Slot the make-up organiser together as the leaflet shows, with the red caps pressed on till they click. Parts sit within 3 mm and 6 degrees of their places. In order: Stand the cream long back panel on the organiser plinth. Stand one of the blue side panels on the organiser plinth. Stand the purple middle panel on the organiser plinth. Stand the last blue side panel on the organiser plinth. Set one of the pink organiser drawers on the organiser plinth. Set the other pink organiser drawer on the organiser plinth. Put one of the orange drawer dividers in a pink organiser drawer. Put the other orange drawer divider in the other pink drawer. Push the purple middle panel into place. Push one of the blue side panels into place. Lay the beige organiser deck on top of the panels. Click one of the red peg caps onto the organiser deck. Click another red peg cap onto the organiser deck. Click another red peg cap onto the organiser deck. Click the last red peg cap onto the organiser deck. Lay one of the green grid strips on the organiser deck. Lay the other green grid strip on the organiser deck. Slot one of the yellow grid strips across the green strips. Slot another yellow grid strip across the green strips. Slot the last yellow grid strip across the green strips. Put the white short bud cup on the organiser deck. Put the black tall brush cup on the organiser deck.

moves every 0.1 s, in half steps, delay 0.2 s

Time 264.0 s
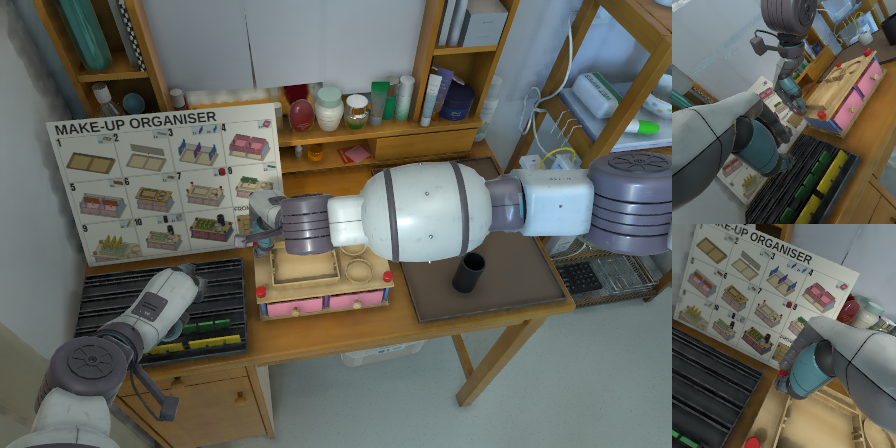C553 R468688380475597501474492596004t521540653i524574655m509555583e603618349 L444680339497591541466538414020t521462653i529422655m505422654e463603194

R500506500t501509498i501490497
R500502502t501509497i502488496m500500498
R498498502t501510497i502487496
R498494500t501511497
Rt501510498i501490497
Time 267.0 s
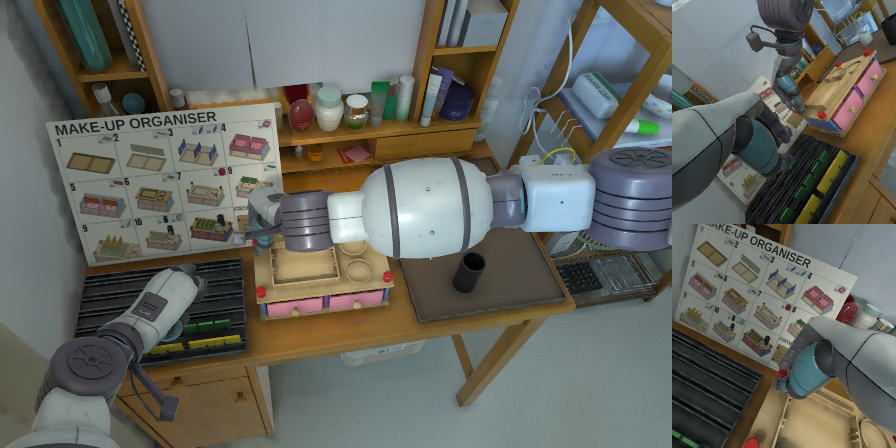C553 R468686380475597501474492596004t521540653i524574655m509555581e603617350 L444680339497591541466538414020t521462653i529422655m505422654e463603194

hold
hold
hold
Rt500503499i500497499
R500502500t501500500i500499500
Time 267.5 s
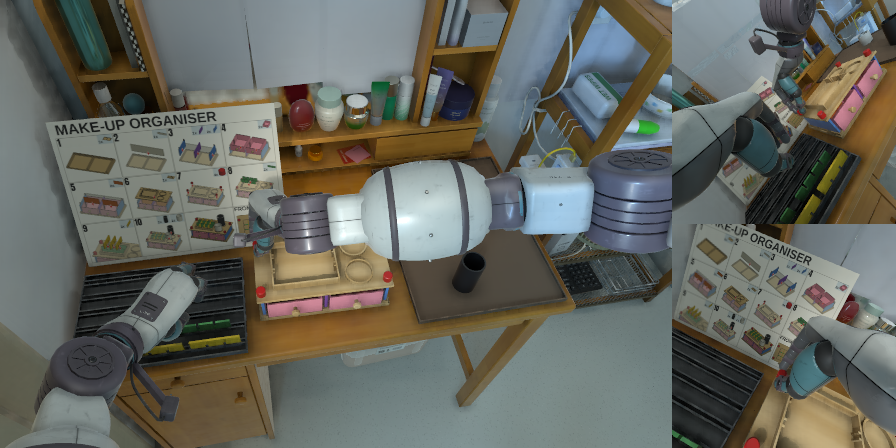C553 R468687380475597501474492596004t521540653i524574655m509555581e603617350 L444680339497591541466538414020t521462653i529422655m505422654e463603194

Rt500499500i500501500
Ri500501500
Rt500499500i500501500
Rt500499500i500501500
Rt500495500i500506500
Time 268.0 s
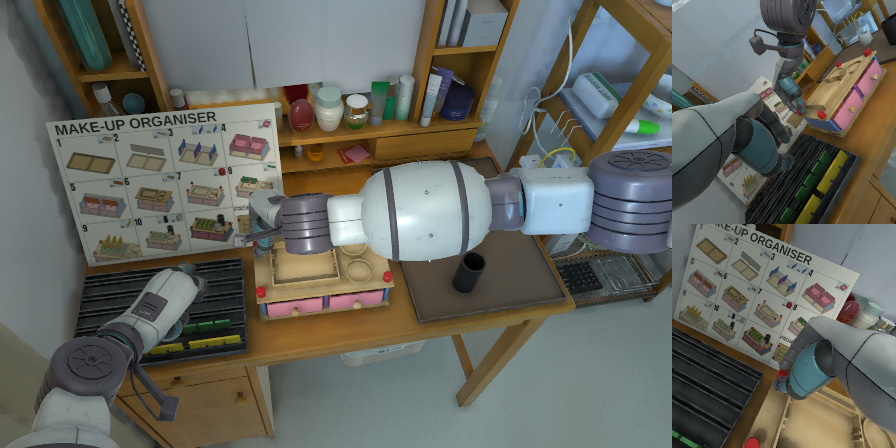C553 R468688380475597501474492596007t522538654i524575655m509555581e603617350 L444680339497591541466538414020t521462653i529422655m505422654e463603194

Ri499506500m500500503
Rt500498500m500497506
Rm500497506
Rm500499505
hold
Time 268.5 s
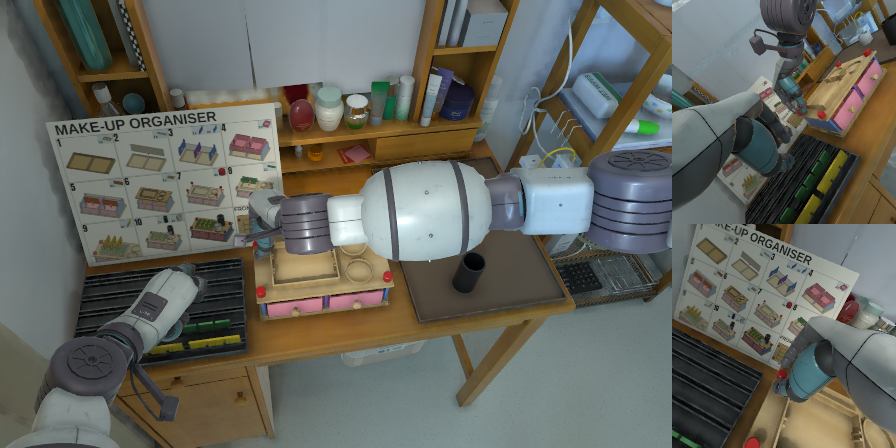C553 R468688380475597501474492596013t521534654i523581655m509553585e603617350 L444680339497591541466538414020t521462653i529422655m505422654e463603194

Rm500500503
Rm500500503
R500496500498500500500
R500488500496500499500m499501502
R500482502
R500482502496500499500m500501502
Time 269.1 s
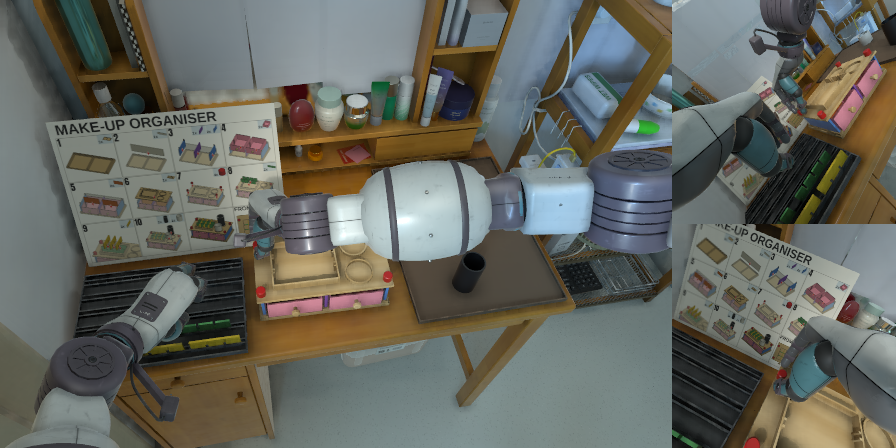C553 R468687380475597501474493596012t521535654i523581655m509553591e603617350 L444680339497591541466538414020t521462653i529422655m505422654e463603194

R502488500m500501501
R500494500
hold
Rt500503500i500496500
Rt500506500i501493500
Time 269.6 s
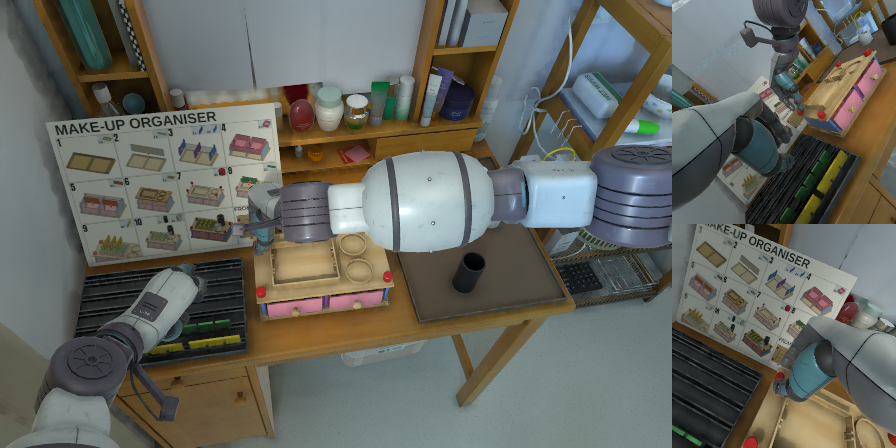C553 R468684380476597498474496596013t521535654i523581655m508554593e604616351 L444680339497591541466538414020t521462653i529422655m505422654e463603194

Rt500506500i501493500
Rt500506500i501493500
Rt500506500i501494500
Rt499505500
Rt500504499i501494499
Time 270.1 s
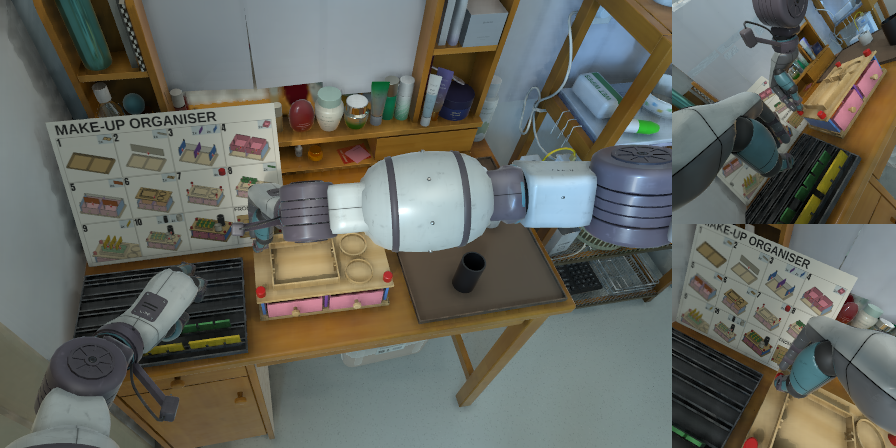C553 R468684380476597498474496596002t522542654i524573656m508554593e603616351 L444680339497591541466538414020t521462653i529422655m505422654e463603194

Ri500499499
Rt500501500
hold
hold
hold
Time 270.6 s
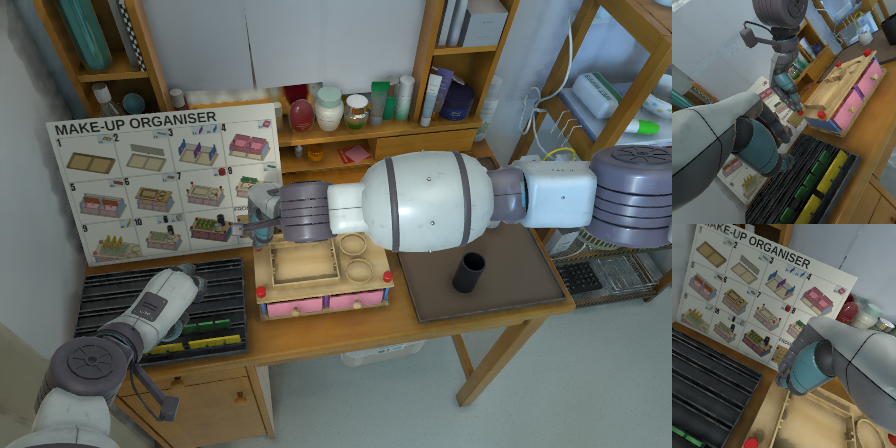C553 R468684380476597498474496596000t521546653i525569655m508554593e603616351 L444680339497591541466538414020t521462653i529422655m505422654e463603194

R500504500
R500510500
R500512500
R500512500
hold
hold
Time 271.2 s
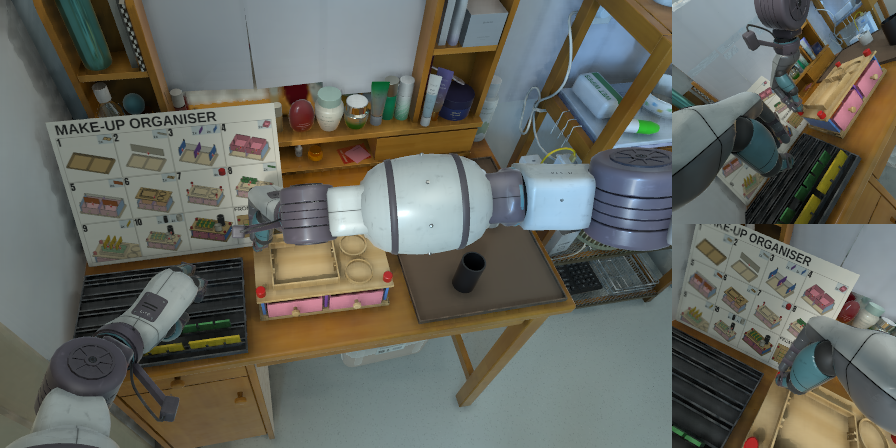C553 R468686380476597498474496596000t521546653i525569655m508554593e603617350 L444680339497591541466538414020t521462653i529422655m505422654e463603194

Rt500499500
Ri500500501
hold
hold
R500500502t499498500i499501500
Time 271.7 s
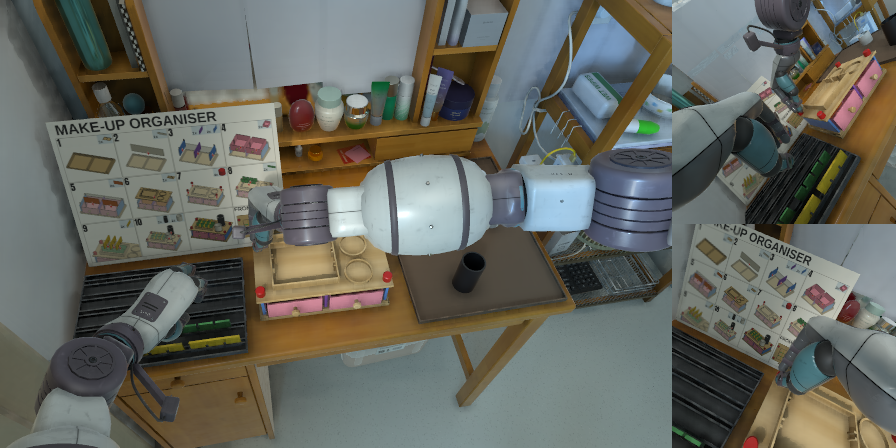C553 R468686380476597498474496596000t522547653i525570655m508554593e603617350 L444680339497591541466538414020t521462653i529422655m505422654e463603194

R500496502t499497500i499502500
R500496500t499494500i499506500
Rt499490500i499508500
Rt500490500i499510499
Rt501491500i499509499
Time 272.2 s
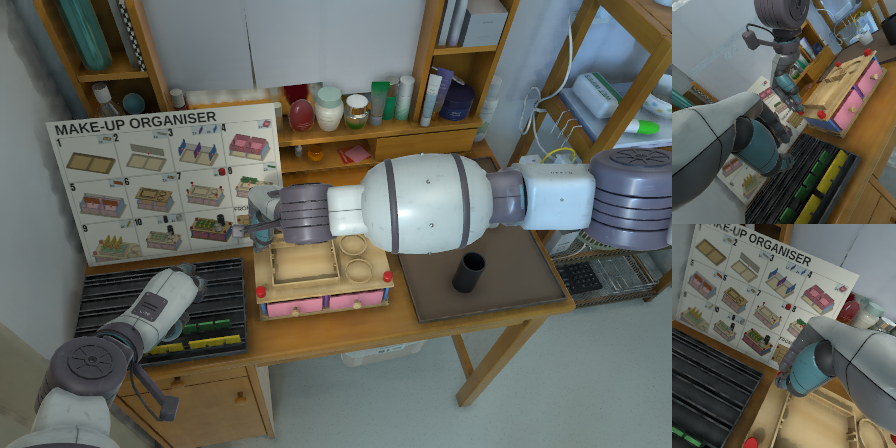C553 R468685380476597498474496596000t521543653i524573655m508554593e603617351 L444680339497591541466538414020t521462653i529422655m505422654e463603194

hold
Rt500498500
hold
R500502500
R500508500
R500514500
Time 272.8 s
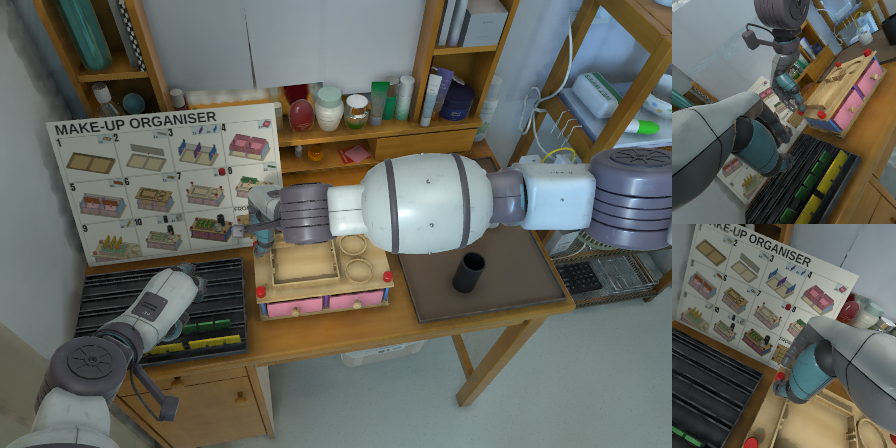C553 R468685380476597498474496596016t521533653i523583654m508554593e603617351 L444680339497591541466538414020t521462653i529422655m505422654e463603194

R500518500e498500498
R500516500
R500510500
hold
hold
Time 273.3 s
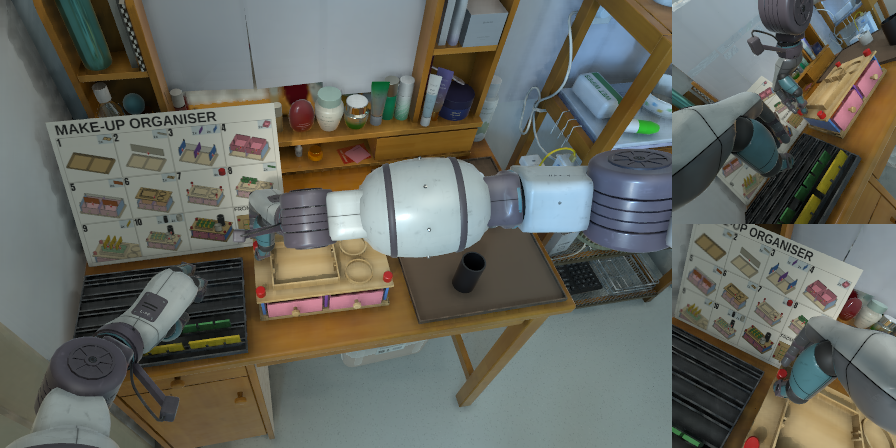C553 R468688380476597498474496596015t521533653i523583654m508554593e603617350 L444680339497591541466538414020t521462653i529422655m505422654e463603194

Rt500501500
Rt500504500i500497500
hold
Rt500504500i500497500
Rt500504500i501497500
Rt500504500i501497500
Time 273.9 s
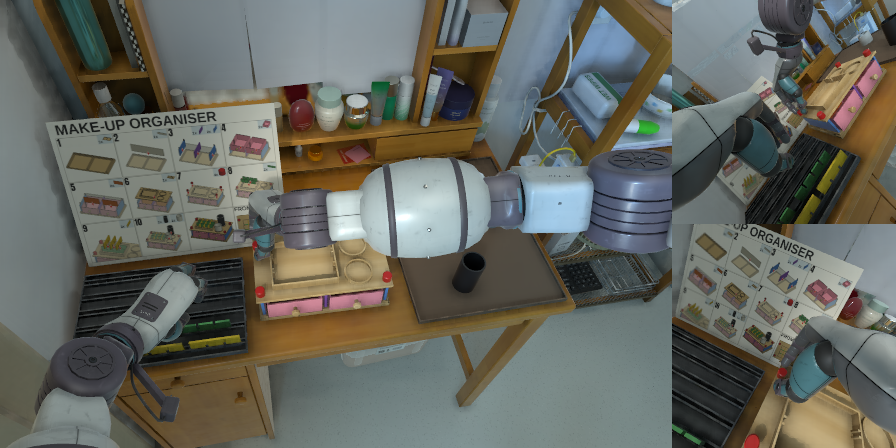C553 R468688379476597497474496596012t522535653i523581654m508554593e603617350 L444680339497591541466538414020t521462653i529422655m505422654e463603194

Rt499504500i500497500
Rt500505500i500497501
Rt499505500i499501500
Rt500506500
Rt500506499
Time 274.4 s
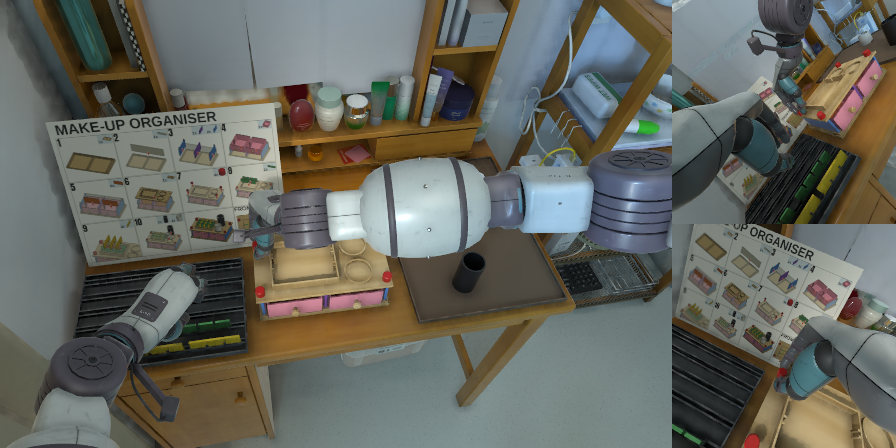C553 R468688380476597497474496596007t522539654i523578655m508554593e603617350 L444680339497591541466538414020t521462653i529422655m505422654e463603194

Rt500507499i500501500
Rt499506499
Rt499503499i500499500
Rt500505498i501495499m500500498
Rt500509497i501491498m500499496
